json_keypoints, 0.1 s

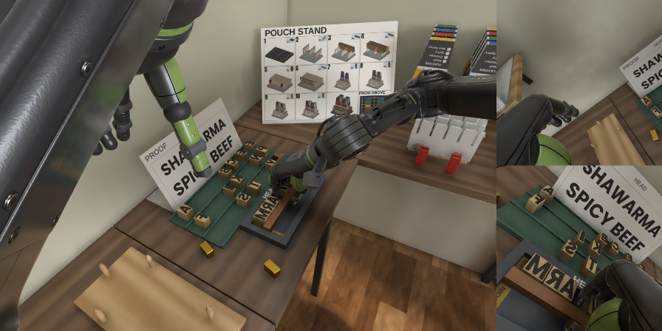R 433 -166 27, 1 -2 -100, 100 -3 1, 8, tips 15 32 124, 16 64 124, 7 45 62, -10 42 56, -22 41 51. L 448 116 352, 0 0 -100, -100 0 0, 96, tips 15 12 123, 21 -106 124, 4 -106 125, -13 -107 122, -28 -104 102. Base. Camera 240 256 514, 44 -63 -64, -85 -52 -7
{"right": {"points": [431.9, -163.7, 147.2, 418.7, -165.9, 27.2, 446.5, -166.7, 27.3], "thumb": [14.6, 31.7, 123.8], "index": [15.6, 63.7, 124.5], "middle": [6.8, 45.4, 62.3], "ring": [-9.9, 42.1, 56.2], "little": [-21.7, 41.4, 51.2]}, "left": {"points": [448.3, 115.8, 472.2, 390.0, 116.0, 352.3, 506.0, 116.0, 352.0], "thumb": [15.0, 12.0, 123.1], "index": [21.1, -105.7, 124.2], "middle": [4.0, -106.2, 125.3], "ring": [-12.6, -106.9, 121.5], "little": [-28.2, -104.4, 102.2]}, "base": [0.0, 0.0, 0.000]}

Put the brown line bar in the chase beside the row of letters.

{"right": {"points": [431.8, -164.0, 147.2, 416.9, -166.1, 27.1, 448.2, -167.0, 27.3], "thumb": [14.6, 28.0, 123.8], "index": [15.5, 65.5, 124.6], "middle": [6.8, 44.9, 64.8], "ring": [-9.9, 42.2, 57.5], "little": [-21.0, 40.6, 51.7]}, "base": [0.0, -0.1, 0.000]}
